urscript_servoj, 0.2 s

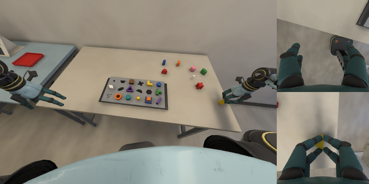R joints 57 99 -79 86 -83 68 -84, 332 -606 43, 0 0 -100, -33 -94 0, 1, tips 19 -9 131, 19 9 131, -19 8 131, -19 -8 131. L joints 87 91 -83 118 -88 94 -63, 378 398 165, 0 0 -100, 0 -100 0, 112, tips 19 66 131, 19 -66 131, -19 -66 131, -19 66 131. Torso joints 729. Base. Camera 122 -9 561, 55 -7 -83, -13 -99 0
servoj([0.9871, 1.7206, -1.3790, 1.4969, -1.4549, 1.1939, -1.4693]) # right
rq_move(252) # right
set_thumb([0.019, -0.009, 0.131]) # right
set_index([0.019, 0.009, 0.131]) # right
set_middle([-0.019, 0.008, 0.131]) # right
set_ring([-0.019, -0.008, 0.131]) # right
servoj([1.5216, 1.5891, -1.4441, 2.0600, -1.5341, 1.6399, -1.0984]) # left
rq_move(0) # left
set_thumb([0.019, 0.066, 0.131]) # left
set_index([0.019, -0.066, 0.131]) # left
set_middle([-0.019, -0.066, 0.131]) # left
set_ring([-0.019, 0.066, 0.131]) # left
set_torso([0.729])
set_base([0.000, 0.000, 0.0000])

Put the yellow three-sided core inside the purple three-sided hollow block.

rq_move(255) # right
set_thumb([0.019, -0.008, 0.130]) # right
set_index([0.019, 0.008, 0.130]) # right
set_middle([-0.019, 0.006, 0.130]) # right
set_ring([-0.019, -0.007, 0.130]) # right
set_base([0.000, 0.000, -0.0002])
